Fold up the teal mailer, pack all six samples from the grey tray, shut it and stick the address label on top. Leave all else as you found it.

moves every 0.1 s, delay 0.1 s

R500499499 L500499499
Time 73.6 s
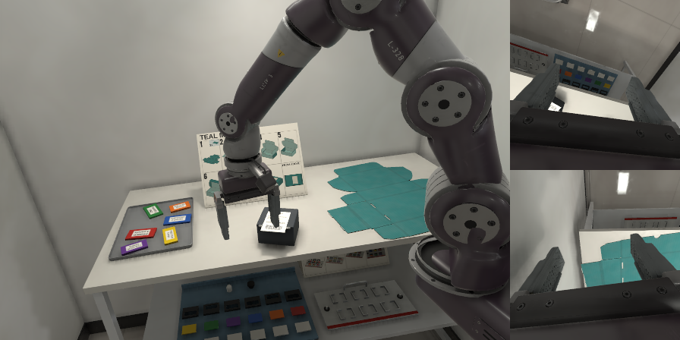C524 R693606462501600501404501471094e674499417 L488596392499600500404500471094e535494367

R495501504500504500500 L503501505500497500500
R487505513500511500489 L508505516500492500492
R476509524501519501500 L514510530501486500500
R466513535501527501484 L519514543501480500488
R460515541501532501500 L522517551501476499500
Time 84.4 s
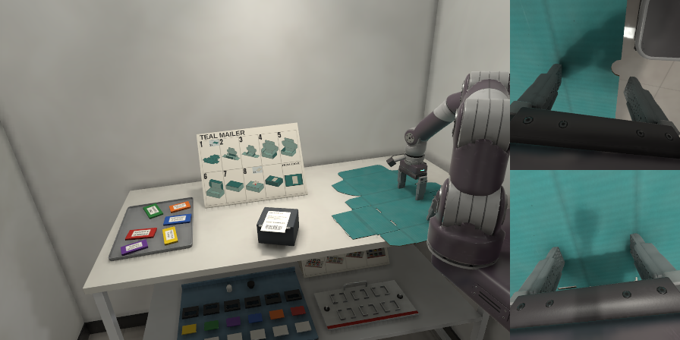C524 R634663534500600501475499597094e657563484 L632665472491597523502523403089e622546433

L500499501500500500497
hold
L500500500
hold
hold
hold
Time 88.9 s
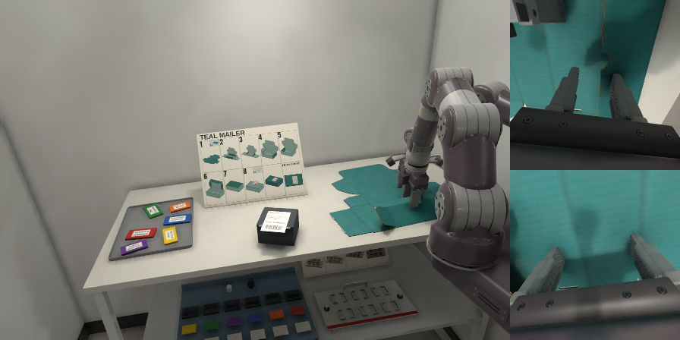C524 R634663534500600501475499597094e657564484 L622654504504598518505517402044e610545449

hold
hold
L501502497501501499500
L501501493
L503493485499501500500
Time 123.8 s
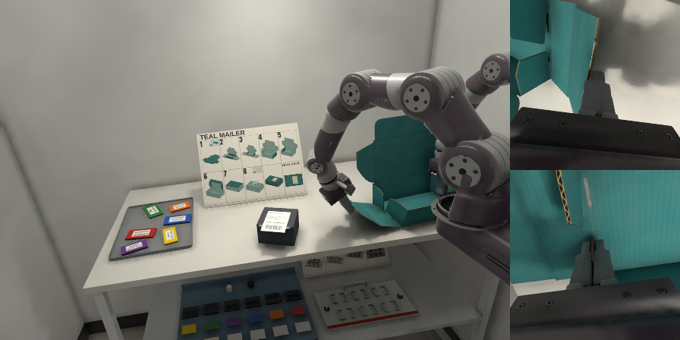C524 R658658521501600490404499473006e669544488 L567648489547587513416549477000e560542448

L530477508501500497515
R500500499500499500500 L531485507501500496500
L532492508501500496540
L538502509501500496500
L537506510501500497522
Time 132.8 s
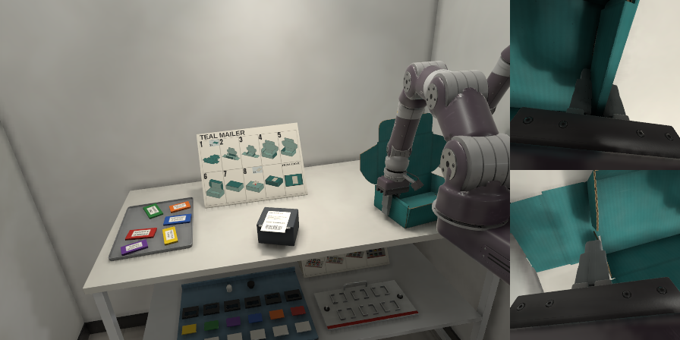C524 R667637517480598494406479472000e683525480 L601660497492600498405492471015e603543464

L502501499502500493500
L501500499502500495500
L500500500
hold
L500499499500500500500
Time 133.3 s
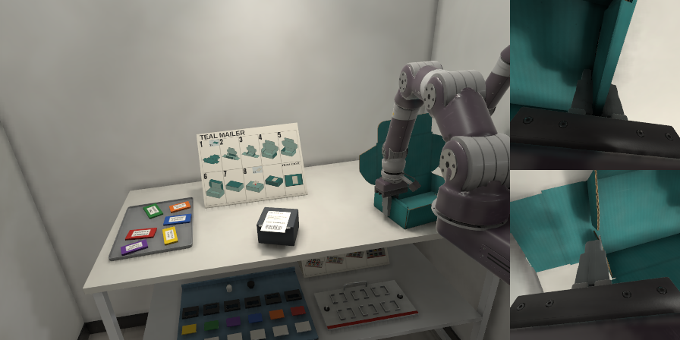C524 R667637517480598494406479472000e683524480 L602661497500600500404500471013e600543464

hold
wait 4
L499499498
hold
hold
hold
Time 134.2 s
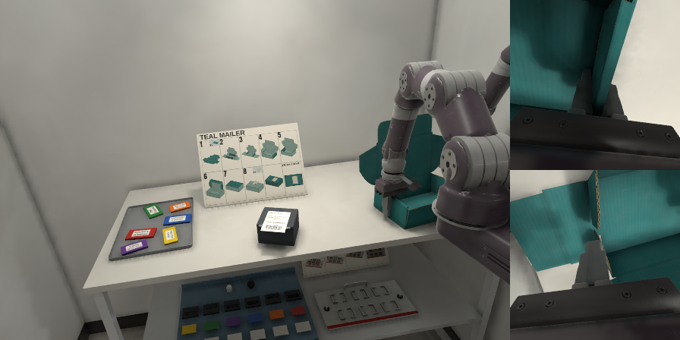C524 R667637517480598494406479472000e683524480 L602661497500600500404499471013e600542464

L494499499
L486498498
L475498496
R499500499 L465499494
R496504500500500502500 L458499492
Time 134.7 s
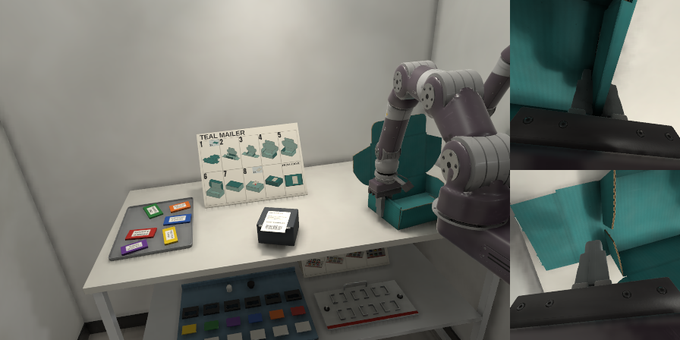C524 R667637517480598494406479472000e683524480 L594661496500600500404500471013e596542463

R493509502499500504500 L454499492
R489515503498500506500 L453499493
R486519505498500508500 L453499493
R484521505498500509500 L453499493
R484522505498500509500 L453499492
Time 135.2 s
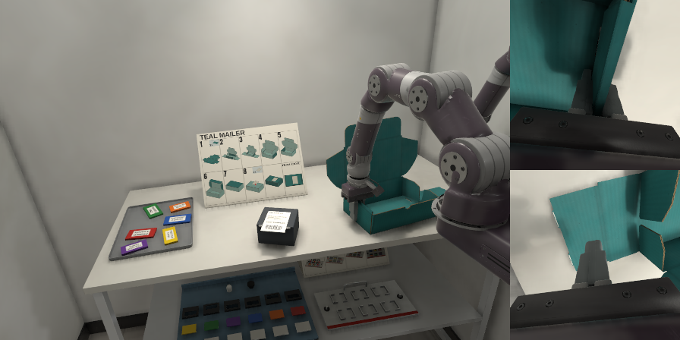C524 R662644519471595490409469472000e683531484 L570661493500600500404500471013e580542461

R484522505498500510500 L456499493
R485521505498501510500 L460499494
R488517504499501508500 L471499496
R491512503499500506500 L481499497
R495506501 L491499498
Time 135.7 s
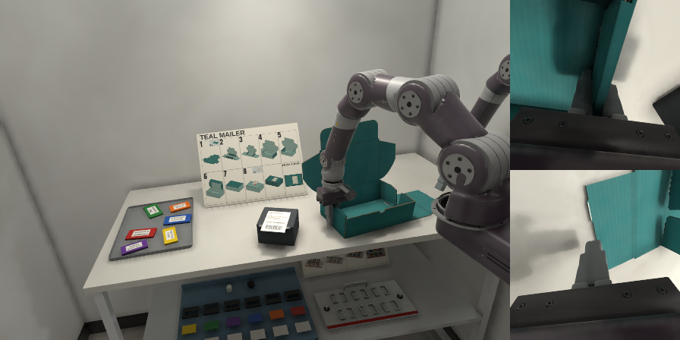C524 R654655522457589486415455474000e683546490 L550661490500600500404500471013e566544457

hold
hold
hold
hold
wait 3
L501498499501500497508
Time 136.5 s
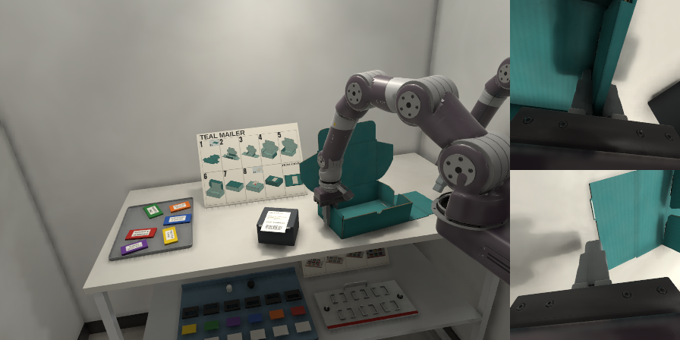C524 R653656522455588486416453474000e683548491 L549661490499600500404499471013e565544457

R500500499 L501498499502500494500
R498506497500501502500 L500499499502500493500
R494513496499501503500 L499499499502500494500
R490514495499500503500
R488510495
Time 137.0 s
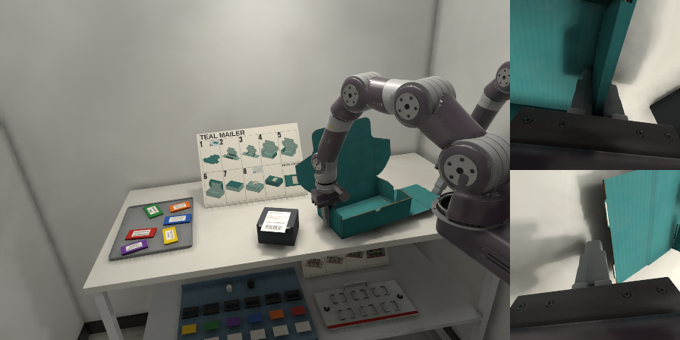C524 R651660521453587485417451475000e683551492 L548661490508600502405508471013e562545456

R488504494 L500498499501500499500
R489498496
R492490497
R494484497 L501499499500500500500
R491476496 L502499500499500502500
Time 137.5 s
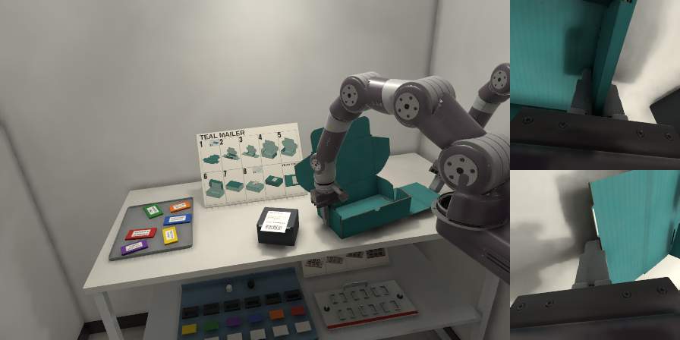C524 R646659519452587486417450475000e679552491 L548661490509600502405509471013e562545455

R486470495 L503499500499500505500
R480467493 L503499499498500506508
R476468491 L502499499498500505500
R474473491 L502499499499500503500
R472478491499500502515
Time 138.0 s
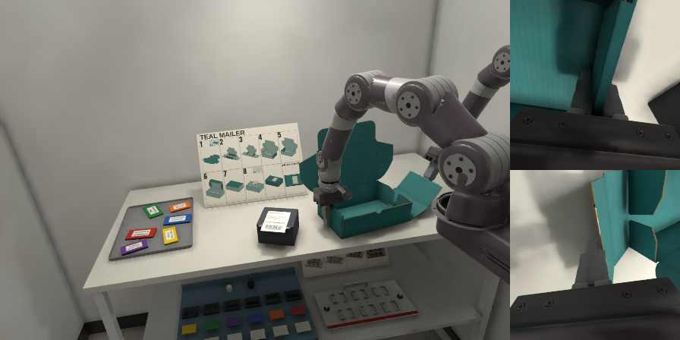C524 R637644517452587486417450475000e675539486 L548661490500600499404500471014e565544457

R470485490499500504500
R468492489498500505526
R464503487498500504500
R465506489499500503521
R473506491500500503500
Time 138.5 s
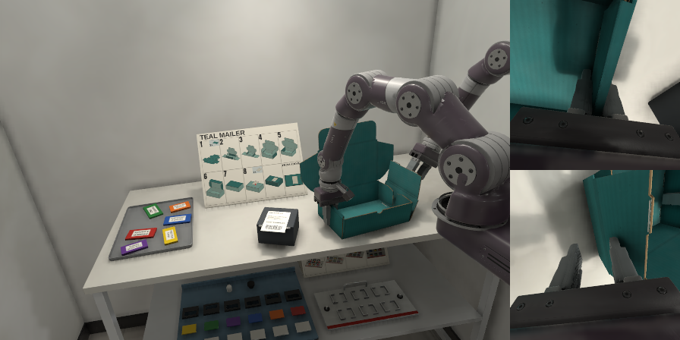C524 R620640511448584484420445476055e666536482 L549661490500600500404500471014e565544457

R482505493500500503512
R484504493500500501500
R480502493501500498500
R475501492503500492500
R475502492504500487500
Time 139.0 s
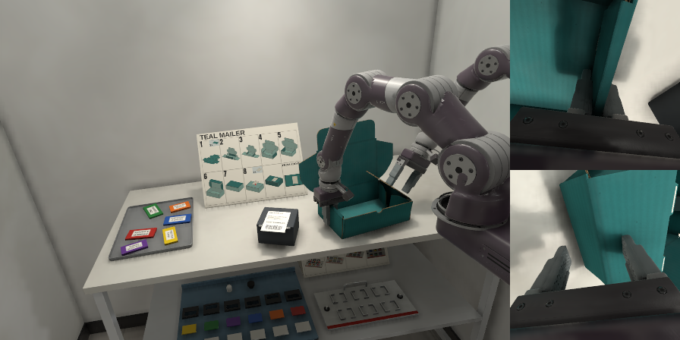C524 R609642508448584484420445476073e659539481 L549661490500600500404500471014e565544457

R482505493504500486500
R492507496504500487503
R498505499503500492503
R501502500502500496497
hold
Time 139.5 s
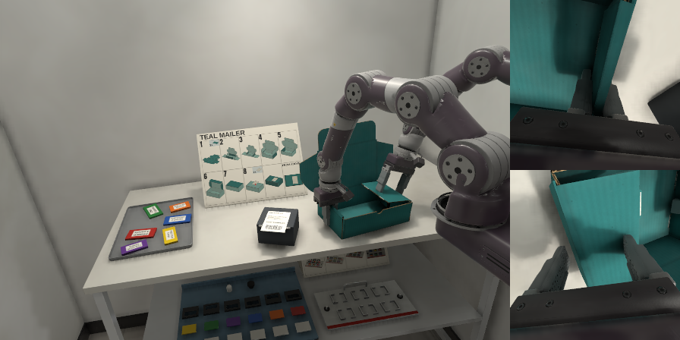C524 R602645506465593490411464474076e648538476 L549661490500600500404500471014e565544457

hold
hold
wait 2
R500506499502499494503
R498513499503498487494
R499518499505499484500
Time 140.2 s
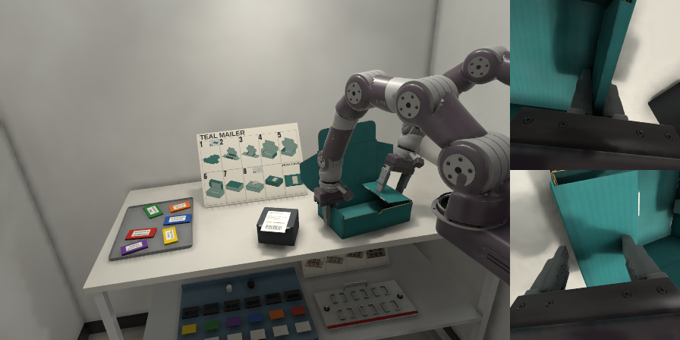C524 R602646506469594491410467473075e647539475 L549661490500600500404499471014e565544457

R503519500505500484490
R506519501505500484500
R508519501505499484490
R509516502505499486500
R510513502505500488490
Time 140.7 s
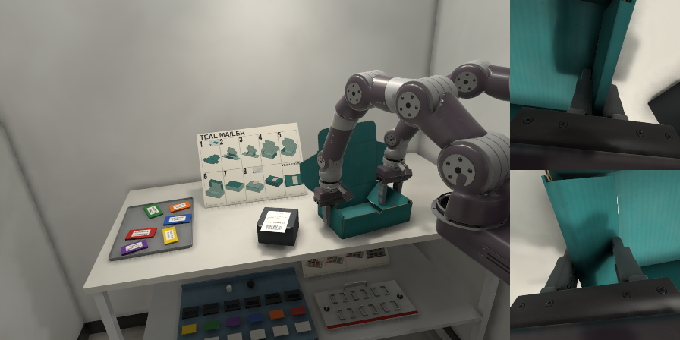C524 R603655507496600498405496470047e638547473 L549661490500600500404500471014e565544457

R510509502504500491492
R509508501502500494492
R508505501
R507503500
hold
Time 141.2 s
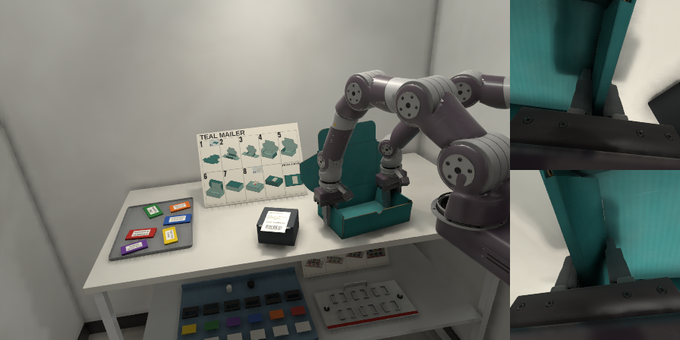C524 R607660508510599503405510470030e635553472 L549661490500600500404500471014e565544457

hold
hold
R502500499500500500470
hold
hold
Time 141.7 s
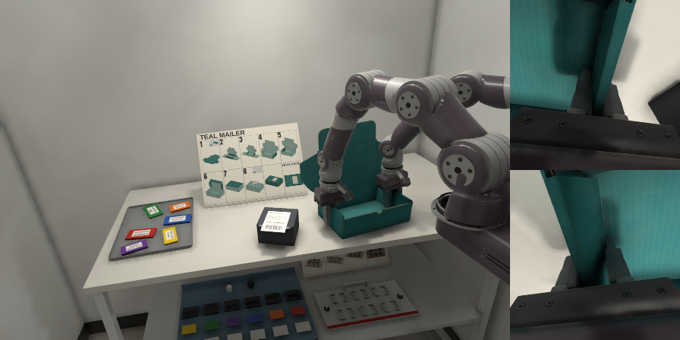C524 R608660508510599503405510470030e635553472 L549661490499600500404499471013e565544457

hold
L502498500
hold
R500500499500500499500
R498500498499500504500
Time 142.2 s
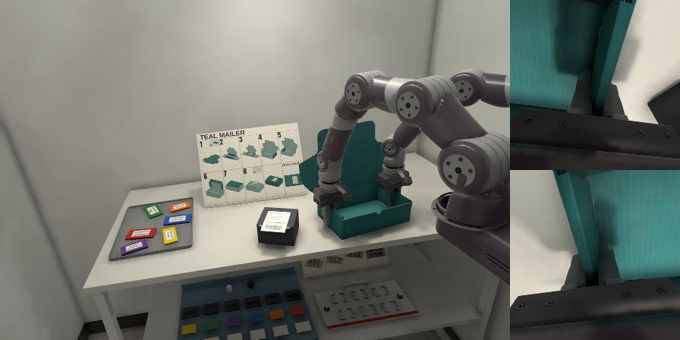C524 R608660508506600502405506470015e636552473 L548661490500600500404500471014e565545457

R498501498499500505500
hold
R500500499
hold
hold
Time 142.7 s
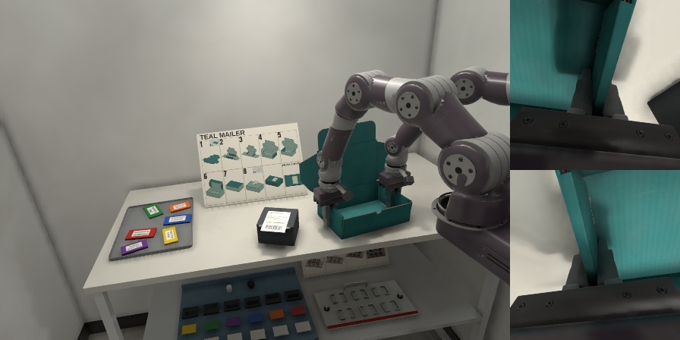C524 R607660508500600500404500470012e638551474 L548661490500600500404500471014e565544457

R500503499500499500506 L502501500500500500506
R500505499 L502503500
R500508499 L502505500
R500510499500500500500 L502508500
R500512499 L502510499
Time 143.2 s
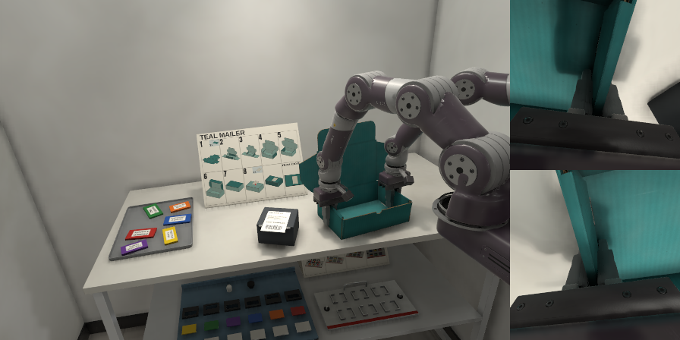C524 R607660508500600500405500470013e638551474 L548661490500600500404500471013e565545457

R500514499500500500506 L502512499
R500514499 L503512499
hold
R500511498499499500506 L503510499
hold
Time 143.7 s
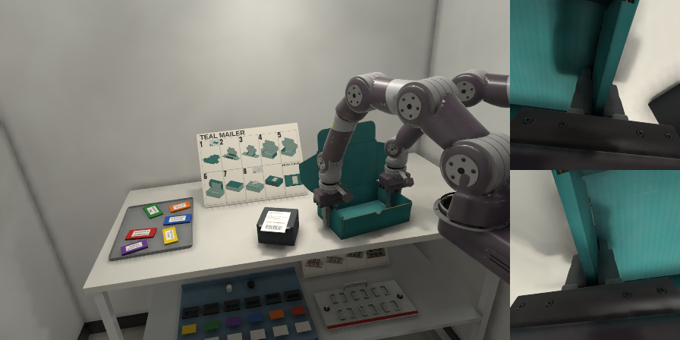C524 R607661508500600501404500470014e638553474 L548662490499600501404500471014e565546457

R500508499499500500515 L502508499499500500515
R500502499500500500514 L502502499
R500488502 L500492501
R501473500 L500474501
R502462498500500500500 L501462498
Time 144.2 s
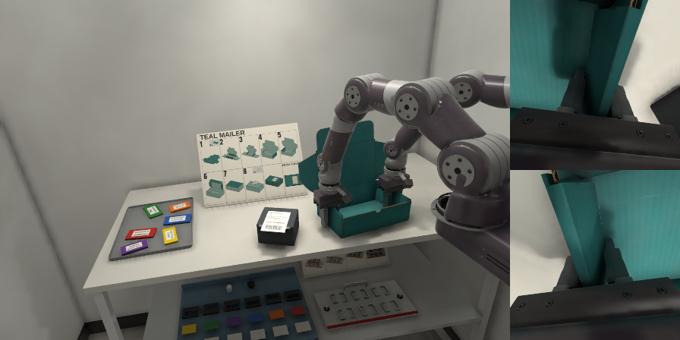C524 R606662508500600500405500470028e638552474 L548662491500600500404500471029e565546457

R502455498 L502454497
R501454499 L501454499
R500466500 L501466500
R499482500499500500472 L502482500499500500471
R499494500 L503493501
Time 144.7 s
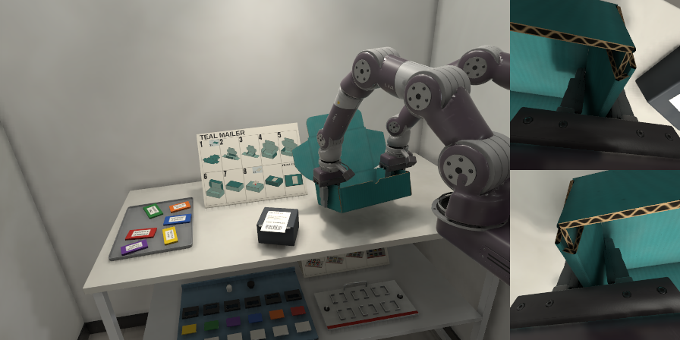C524 R607642508500600500405500470028e641537470 L548642490499600500404500471029e568530451

R499499500 L503499501500500500500
R497504499 L505505500
R496508498 L505509499
R496510498 L505511500
R496510499501500500500 L505511501
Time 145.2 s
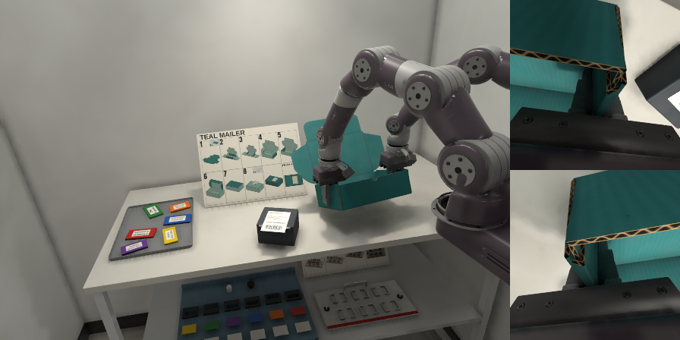C524 R607642508500600499405500470012e641538471 L548643490500600500404500471013e568531452

R496509499 L505510500
R497508498 L505508499
L505504500
hold
hold
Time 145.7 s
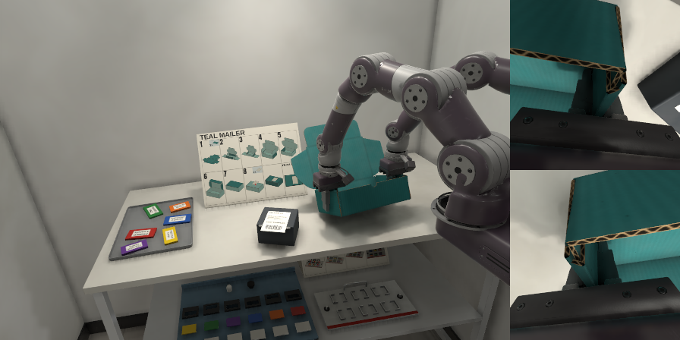C524 R607647508500600499404500470012e640541472 L548647490500600500404499471013e567534453

R498499500505500501500 L503500501505500502500
R499500501509500503500 L501500502509500503500
R500500501512500503500 L501500502511500504500
R500499501511500503500 L501499501511500504500
R500499500507500502500 L501499500507499503500
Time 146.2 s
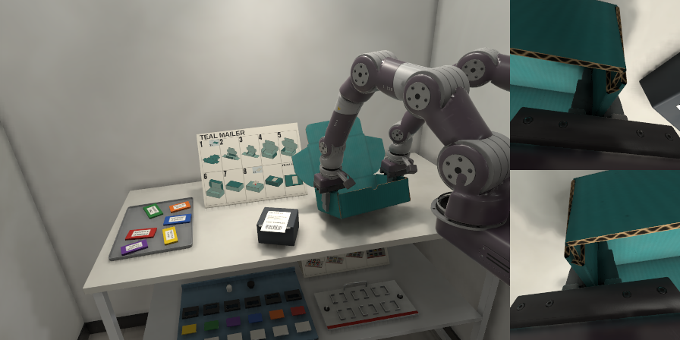C524 R607648509497600510404500471012e640538470 L548648491497599510404500471013e567532451

R500499500503500501500
R500499500
L501499500
hold
hold
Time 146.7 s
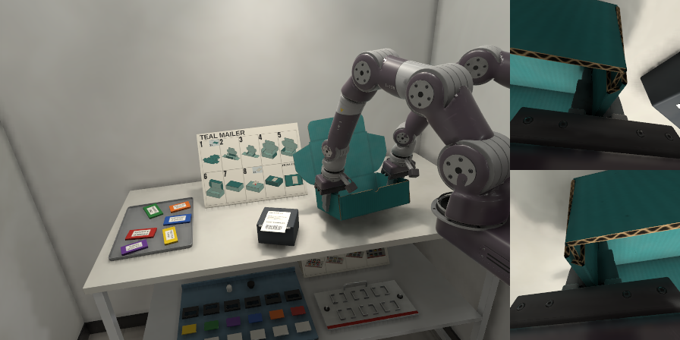C524 R607648509495599516404500471012e640537468 L548648492495599516404500471013e567531450

hold
R500498499e500501499 Le501502499
Re501502498 Le502503498
Re502503497 Le502503497
Re502504497 L501498499e503503497
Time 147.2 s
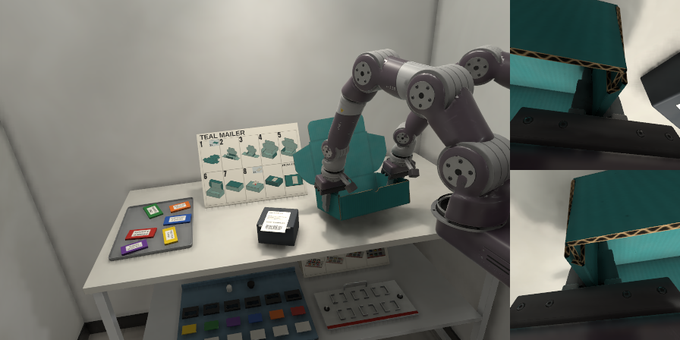C524 R607648509495599516404500471012e640537468 L548648492495599516404500471013e568532449

Re503504497 Le503504496
Re503504497 L501498500e503504496
Re503505497 Le503504496
R500498500e503505497 Le503504496
Re503505497 Le503505496
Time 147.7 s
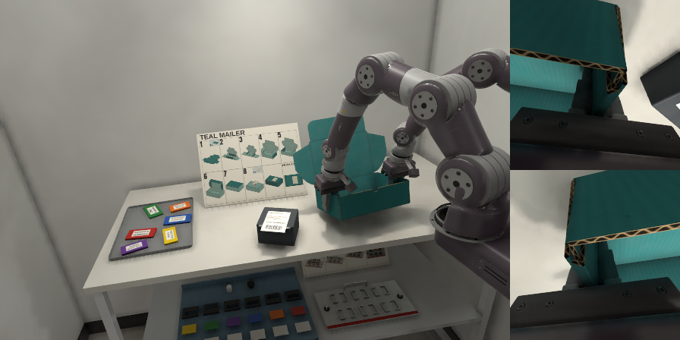C524 R607647509495599516404500471012e642539466 L548648492495599516404500471013e569534447

Re503505497 Le503505496
Re503505497 Le503505496
Re502505497 Le503505496
Re502505497 Le503504496
Re502505497 Le503505496
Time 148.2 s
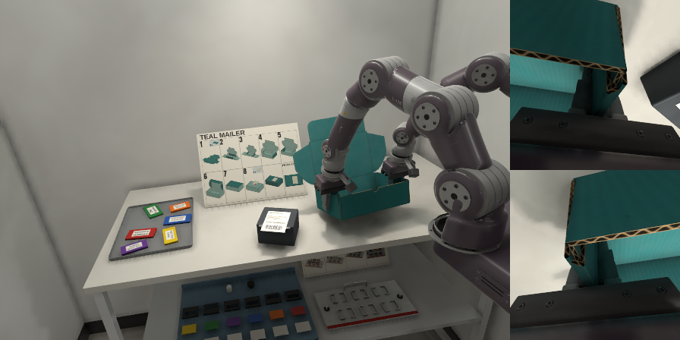C524 R607647509495599516404500471012e643542465 L548648492495599516404500471013e570536444

Re502505497 Le503505496
Re502505497 Le503505496
Re502505497 Le503505497
Re502505497 Le503505497
Re502505497 Le503505497
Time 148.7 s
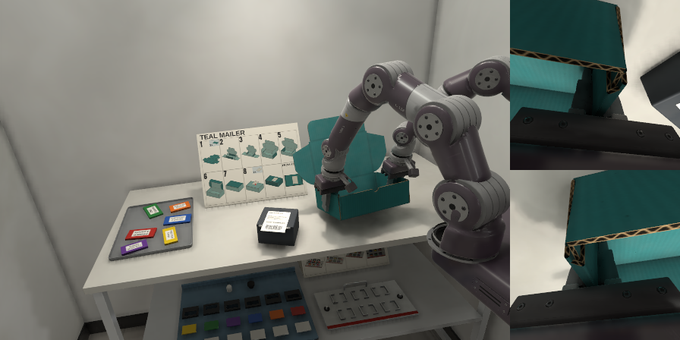C524 R607647509495599516404500471012e645544463 L548648492495599516404500471013e572538442

Re502505497 Le503505497
Re502506497 Le503505497
R500499499e502506497 Le503505497
Re502506497 Le503505497
Re502506497 Le503505497
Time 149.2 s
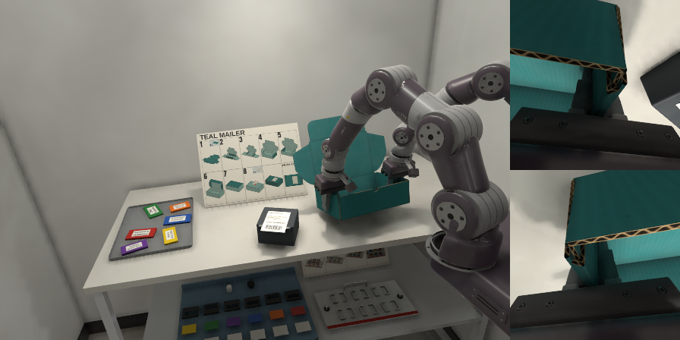C524 R607647509495599516404500471012e646546462 L548648492495599516404500471013e573540440

Re502506497 Le503506497
Re502506497 Le503506496
Re502506497 L501499500e503506496
Re502506498 Le503506497
Re502506498 Le503506497
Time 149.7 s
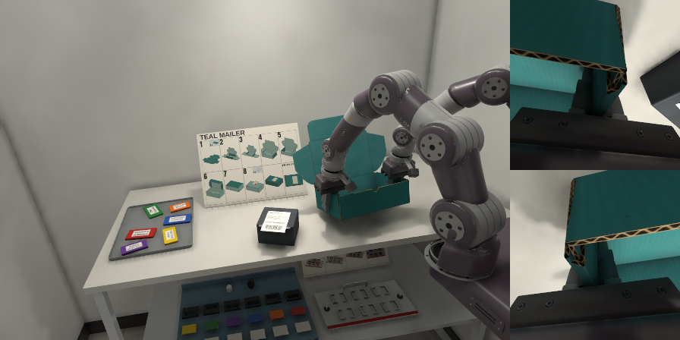C524 R607647509495599516404500471012e648549460 L548648492495599516404500471013e574543437

Re502506498 Le503506497
Re502506498 Le503506497
Re502506498 Le503506497
R500499500e502507498 Le503506497
Re502507498 Le503506497
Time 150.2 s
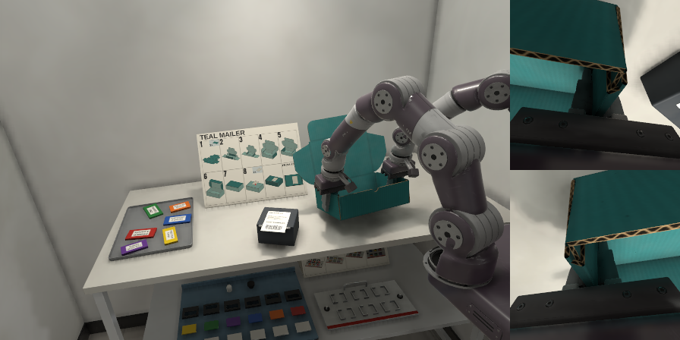C524 R607647509495599516404500471012e649552459 L548648492495599516404500471013e575546435

Re502507498 Le503506497
Re502507497 Le503506497
Re502507497 Le503507497
R500499499e502507497 Le503507497
Re502507498 L501499500e503507497
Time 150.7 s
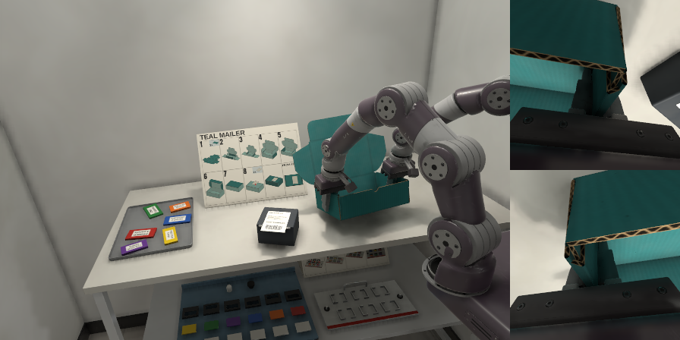C524 R607647509495599516404500471012e651555457 L548648492495599516404500471013e576549433

Re502507498 Le503507497
Re502507498 Le503507497
Re502507498 Le503507497
R500499499e502508498 Le503507497
Re502508498 Le503507497
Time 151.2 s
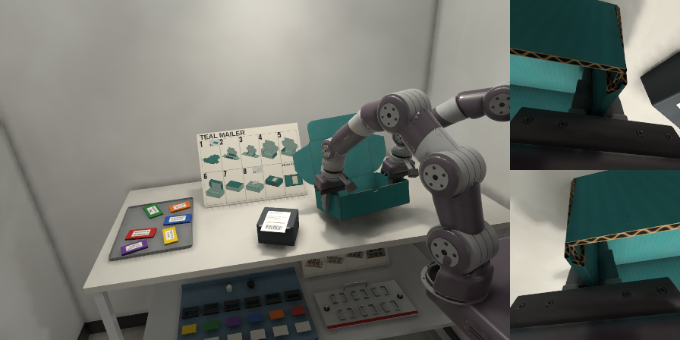C524 R607648509495599516404500471012e652559456 L548648492495599516404500471013e578553431

Re502508498 L502500500e503507497
Re501505499 L502499500e502505498
Le501501500
Re499500500 Le501500501
hold
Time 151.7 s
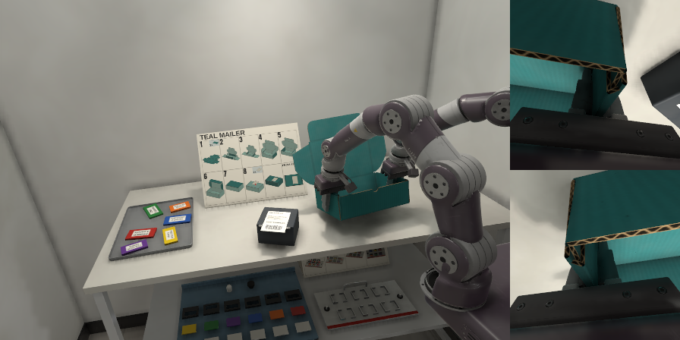C524 R607647509495599516404500471012e653561455 L548648492495599516404500471013e578555430

Re499502500 Le501501500
hold
R499502500503500501507 L501502499503500502507
R499508500508499502500 L501507500508500503500
R500512500511499503500 L501512500511500504500
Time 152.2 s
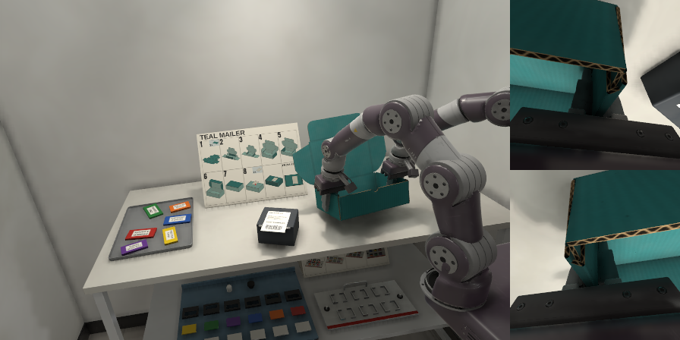C524 R607648509495598517404500471013e653561455 L548648492494598517404500471013e578555429

R500514500512500504500 L501513501512500504500
R500513501512500503500 L501513502512500504500
R500513501511500503500 L501512501510500504500
R499512500508499503500 L501511500507499503500
R499511499 L501511499504499502500
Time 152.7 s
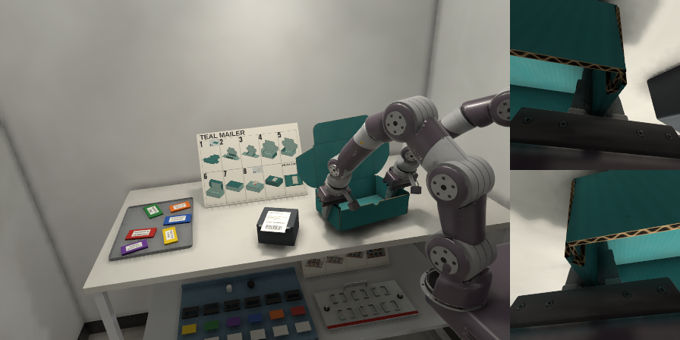C524 R606655510489593536404500471013e653561451 L547655493489593536404500471013e579556426

R500510498 L501510499
R500509498501500500500 L501509499
R500508498 L501508499
R500508498 L501507498
R500509498 L501509499501500501500
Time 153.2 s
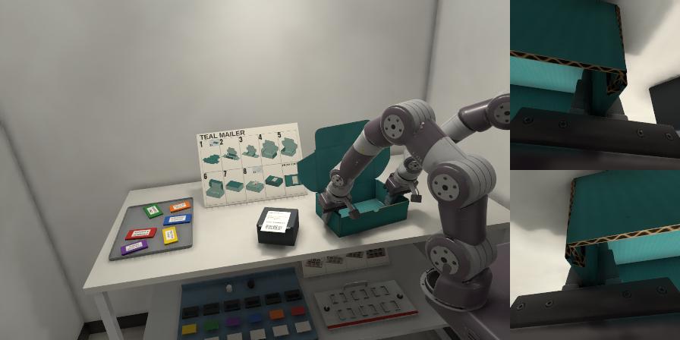C524 R606660510488591539404500470013e652562452 L547660493488591539404499471013e578558428

hold
L501509498500500500507
hold
hold
hold
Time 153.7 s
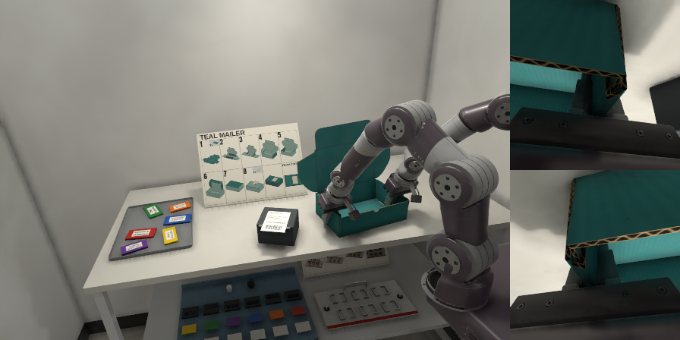C524 R606660510488591539404500471013e652563452 L547660493487591540404499471013e578558428

hold
R500510498501500500509 L501509498500500500509
R500511498 L501510498
R500511499 L501510499
R500511499 L501510499
hold
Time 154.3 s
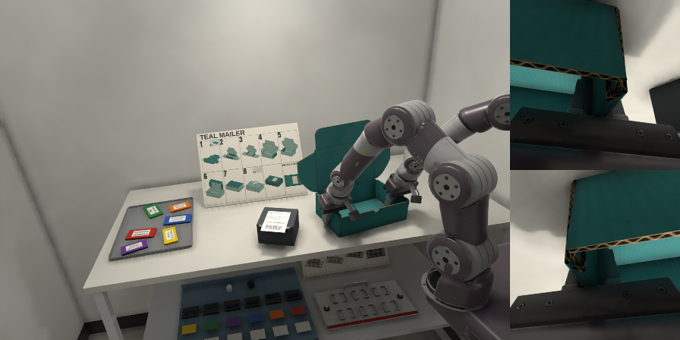C524 R606660510488591539404500471014e651563452 L547660493487591539404499471014e578558428

L501509499501500501500
hold
hold
hold
hold
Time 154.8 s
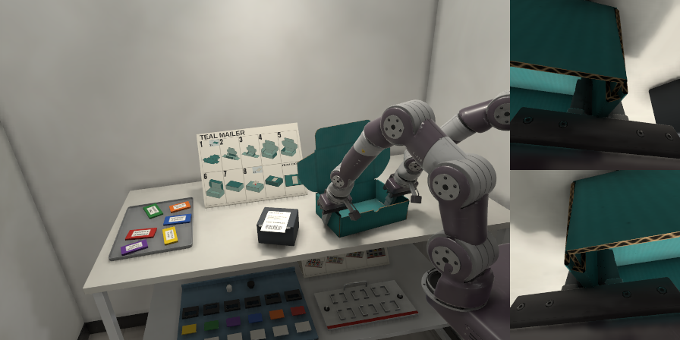C524 R606660510488592538404499471014e651563452 L547661492487591539404499471014e578558428

hold
hold
hold
hold
hold
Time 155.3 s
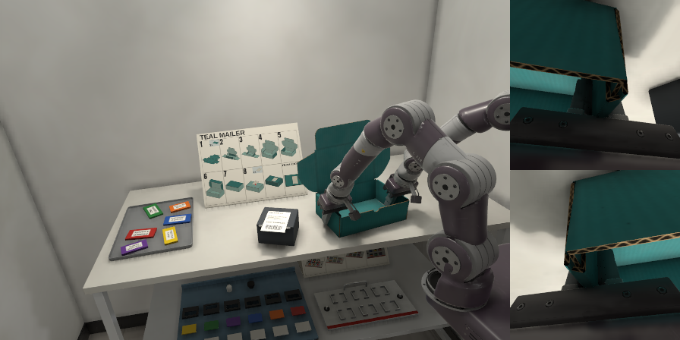C524 R606660510488592538404499471014e651563452 L547661492487591539404499471014e578558428

R500512500 L501511500
R500513500 L501513500
R500514500
R500513500502499500500 L501512500
R500510500 L501509500502500500500
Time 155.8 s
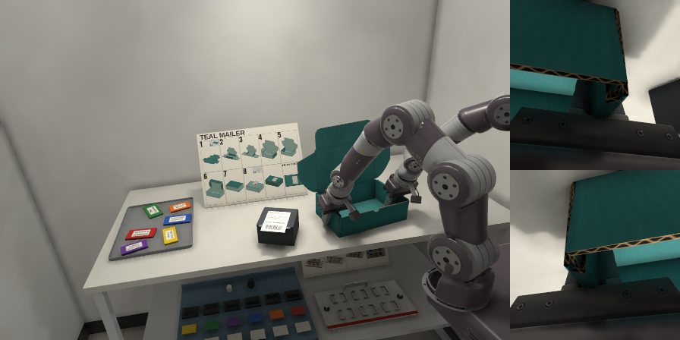C524 R606661510488592538404499471014e651563453 L547661492487591538404498471014e577558429

R500507500 L501506500
hold
hold
R500507500502499500514 L501506501502500501514
R500508500 L501507501
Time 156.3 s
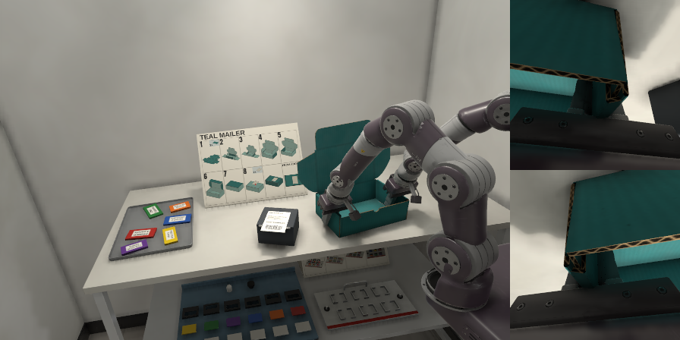C524 R606661510488592538404499471014e651563452 L547661492487592538405499470014e578558428

R500509500502500500497 L501508501502501500497
R501510500503500500497 L502509501
R501510500503500500497 L501509501502500500497
R501511500502500499497
R501510500502500499497 L502509502503501500497
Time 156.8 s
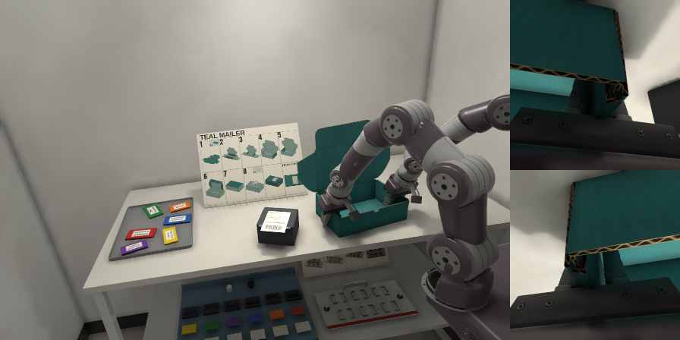C524 R606661510487592537405499470019e651563453 L547661492487592537405498470020e577558429

R501510501503501499497 L502509502
hold
R501510501504500500497
hold
R501510501
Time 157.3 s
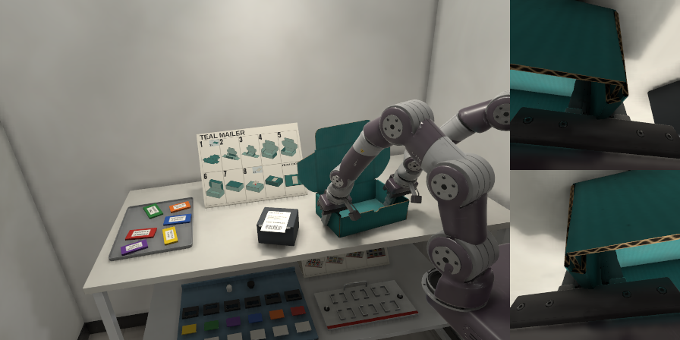C524 R606661510487592537405498470016e651563453 L547661492487592537405499470017e577558429

L502509502503500501503
hold
L502509502
hold
L502509502503501500503
